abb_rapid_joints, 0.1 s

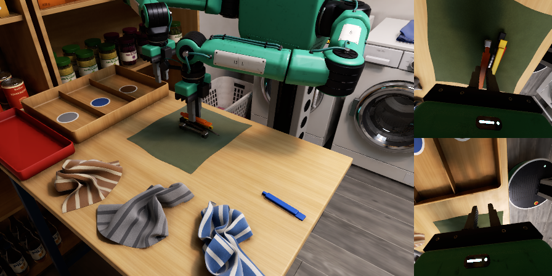R joints 101 44 -96 109 -83 89 -27, 549 -188 101, 0 0 -100, -100 -3 0, 24. L joints 87 20 -83 86 87 -95 -19, 625 38 70, -1 0 -100, -100 -9 1, 15. Torso joints 555. Base. Camera 1194 588 551, -61 -54 -58, -66 75 -1
T_ROB_R: MoveAbsJ [100.6,43.9,-96.2,109.0,-82.8,88.7,-27.0], vmax, fine, tool0;
T_ROB_R: g_MoveTo 24.3;
T_ROB_L: MoveAbsJ [87.0,19.8,-83.4,86.1,86.9,-95.3,-18.9], vmax, fine, tool0;
T_ROB_L: g_MoveTo 15.3;
Set_torso [555.0];
Set_base [0.0,0.0,0.0];

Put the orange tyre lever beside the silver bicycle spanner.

T_ROB_R: MoveAbsJ [100.6,43.8,-96.2,108.9,-82.8,88.7,-27.0], vmax, fine, tool0;
T_ROB_L: MoveAbsJ [86.0,18.5,-83.8,85.5,86.0,-94.5,-18.2], vmax, fine, tool0;
T_ROB_L: g_MoveTo 12.5;
